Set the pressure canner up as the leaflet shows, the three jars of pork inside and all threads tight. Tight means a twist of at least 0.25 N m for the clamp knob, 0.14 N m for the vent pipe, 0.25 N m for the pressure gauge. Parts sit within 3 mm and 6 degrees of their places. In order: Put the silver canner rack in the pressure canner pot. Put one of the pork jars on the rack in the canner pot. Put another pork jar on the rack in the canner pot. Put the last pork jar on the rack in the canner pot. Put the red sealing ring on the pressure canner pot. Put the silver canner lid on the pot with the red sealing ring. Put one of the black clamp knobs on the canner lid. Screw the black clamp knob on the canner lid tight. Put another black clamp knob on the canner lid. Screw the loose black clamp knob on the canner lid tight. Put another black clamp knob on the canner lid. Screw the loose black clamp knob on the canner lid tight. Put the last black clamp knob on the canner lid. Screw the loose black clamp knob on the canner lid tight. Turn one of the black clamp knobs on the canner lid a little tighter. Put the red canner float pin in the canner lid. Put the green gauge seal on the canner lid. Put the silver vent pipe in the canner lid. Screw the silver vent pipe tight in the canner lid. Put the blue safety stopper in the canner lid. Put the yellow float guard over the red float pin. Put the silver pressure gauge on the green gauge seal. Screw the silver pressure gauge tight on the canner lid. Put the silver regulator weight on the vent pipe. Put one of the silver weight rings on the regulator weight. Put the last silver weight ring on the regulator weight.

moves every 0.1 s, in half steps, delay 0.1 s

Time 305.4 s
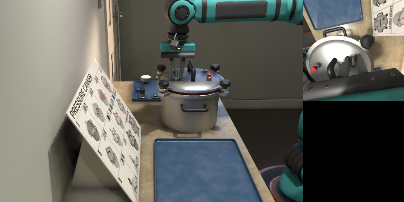C524 R523601522500600501401500517022

R504496497500658500500
R503494497500656500500
R503494498500632500500
R503494497499590501500
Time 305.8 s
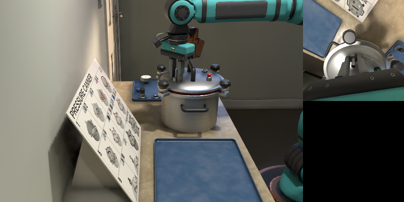C524 R523601522500600501443500582022

hold
hold
hold
hold
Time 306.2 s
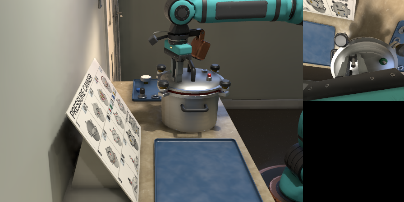C524 R523601522500600500461500592022

hold
R503494497500500500515
R503494499500500500514
hold
hold
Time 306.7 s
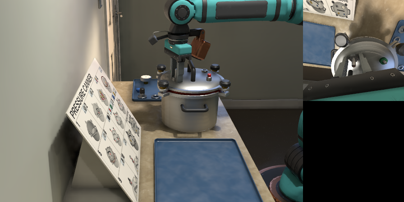C524 R523600522500600500461500592036

R500498500500474500500
R500498500500432500500
R501498498500390500500
R502498501500362500500
